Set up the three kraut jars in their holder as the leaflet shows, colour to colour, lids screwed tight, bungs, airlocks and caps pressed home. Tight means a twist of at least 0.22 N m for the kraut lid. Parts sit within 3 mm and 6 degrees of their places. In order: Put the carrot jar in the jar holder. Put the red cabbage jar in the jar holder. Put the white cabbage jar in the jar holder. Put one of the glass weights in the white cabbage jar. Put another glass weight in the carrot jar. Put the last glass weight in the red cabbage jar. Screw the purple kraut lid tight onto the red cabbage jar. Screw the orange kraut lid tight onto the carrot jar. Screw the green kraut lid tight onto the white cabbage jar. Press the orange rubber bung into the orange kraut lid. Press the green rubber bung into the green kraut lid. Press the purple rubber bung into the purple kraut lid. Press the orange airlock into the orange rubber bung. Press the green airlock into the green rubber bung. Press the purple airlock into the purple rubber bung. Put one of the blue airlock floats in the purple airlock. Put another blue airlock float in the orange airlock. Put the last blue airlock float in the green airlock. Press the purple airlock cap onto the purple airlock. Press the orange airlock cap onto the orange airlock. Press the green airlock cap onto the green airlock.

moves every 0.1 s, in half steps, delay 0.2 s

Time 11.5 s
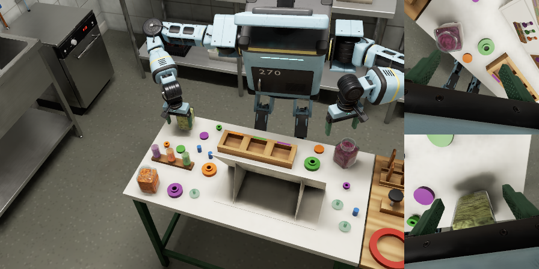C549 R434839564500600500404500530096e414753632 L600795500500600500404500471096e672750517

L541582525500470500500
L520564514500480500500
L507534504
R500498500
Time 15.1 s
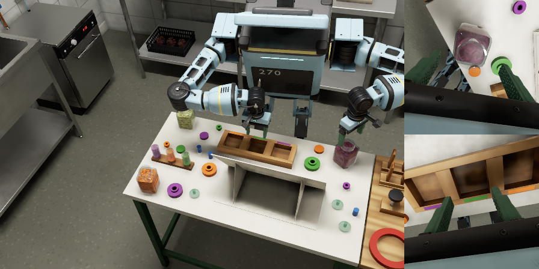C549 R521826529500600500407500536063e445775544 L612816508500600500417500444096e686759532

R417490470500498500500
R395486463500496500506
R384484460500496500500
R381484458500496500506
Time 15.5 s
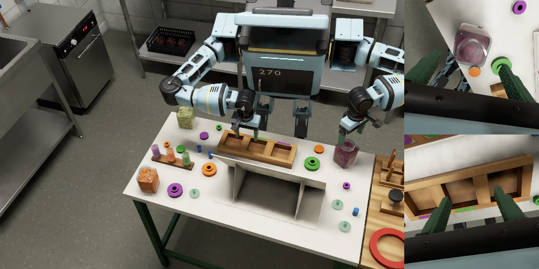C549 R507824524500600500406500535076e437772550 L612816508500600500417500444096e686760532

R381484456500496500500e453476563
R381486458500496502505e464476554
R381486458499496502500e472482546
R381486458498496500509e478486538
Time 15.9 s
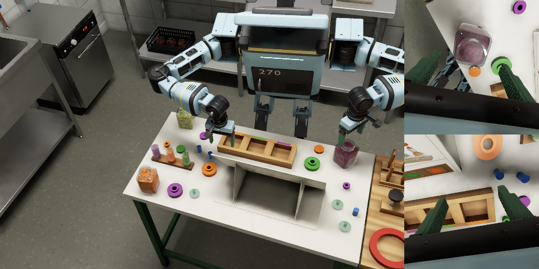C549 R480821515501600500405500532087e424767565 L612816508500600500417500444096e686759532

R381484458500494500500
R381484458500494502500
R383488458500496502500
R383488456499496502500
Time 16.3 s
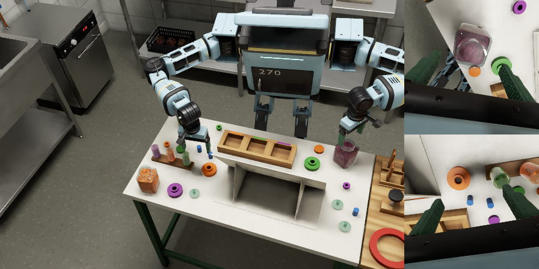C549 R454817506501600500404501528096e419764574 L612816508500600500417500444096e686759532

R383488456498496500500
R383492458500496500500e511488477
R388498461500496502500
R394500461499496502500
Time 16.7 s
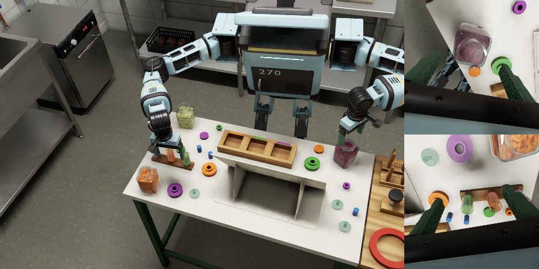C549 R427815497501600500403501525096e419763574 L612816508500600500417500444096e686759532

R414508467
R438516474499498502500
R465516484
R488508495
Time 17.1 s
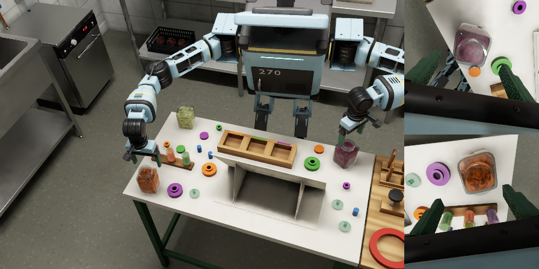C549 R406815490501600500403501523096e423762565 L612816508500600500417500444096e686759532

R500502498500500502500
hold
hold
hold
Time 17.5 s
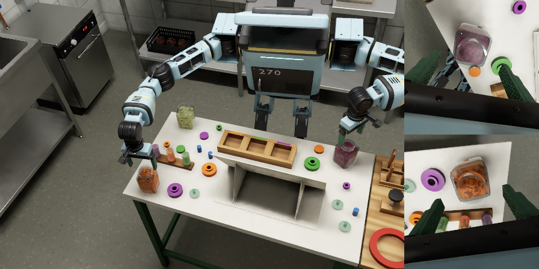C549 R403817488500600500403500522096e426762562 L612816508500600500417500444096e686759532

hold
R500534500500498500500
R500568502500496500500
R500588502
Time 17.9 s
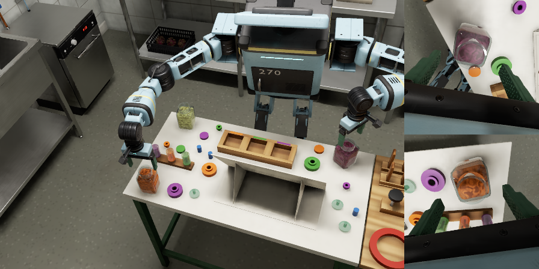C549 R403818488500600500402500522096e426762562 L612816508500600500417500444096e686759532

R500586500
R500568500
R500544500500500500467
R500522500
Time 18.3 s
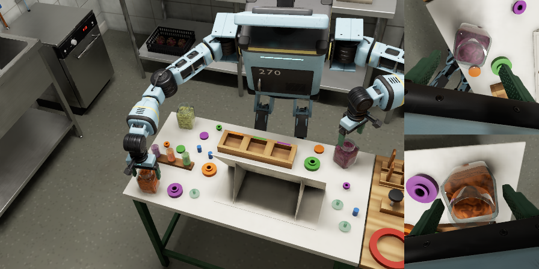C549 R403836489500600500402500521096e427770561 L612816508500600500417500444096e686759532

R500508500
hold
R500498500
R500490500e495488505
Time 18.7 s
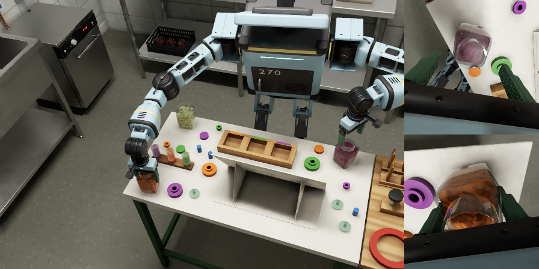C549 R403841489500600501402500521074e429773560 L612816508500600500417500444096e686759532

R502476501498498500500
R507440503498490500500
R514412509500480500500
R533400519500474500500
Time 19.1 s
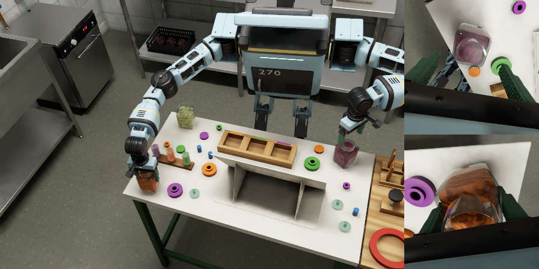C549 R403838489500600500402500519074e428772561 L612816508500600500417500444096e686759532

R552408529500470500500
R568426537500468500500e470470548
R582446544500466498500e474476547
R590464549501462498500e480486544
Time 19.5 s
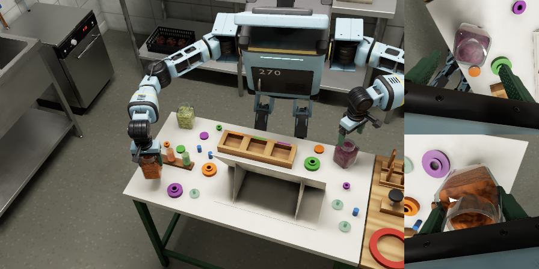C549 R412818493499600500400499498074e422764569 L612816508500600500417500444096e686759532

R593472552500462500500e484492535
R595482553500462500500e487496532
R597488553501460498500e491498525
R597496553501458498500e494500518
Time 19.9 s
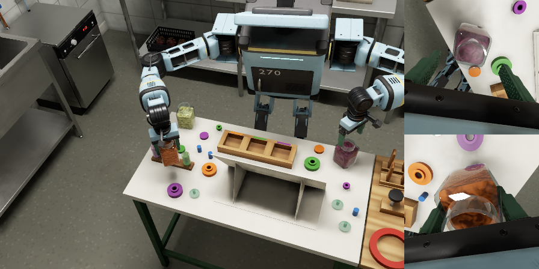C549 R431811504499600499404499471074e417761579 L612816508500600500417500444096e686759532

R597502555502460500500e496502509
R597504553500460500500e500504500
R599502553500460498500e502504493
R596506551501460498500e506504484
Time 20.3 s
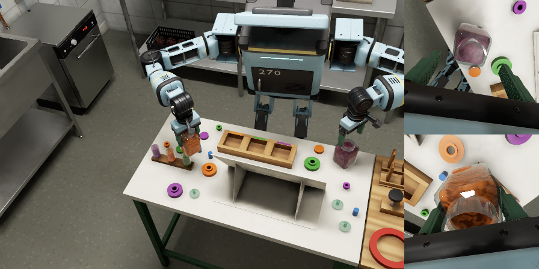C549 R452811516499600500418499443074e415761583 L612816508500600500417500444096e686759532

R596510551502462500500e510506473
R596512549500464500500e512508466
R595516551500464500500e517514459
R592524550502466500500e525518449
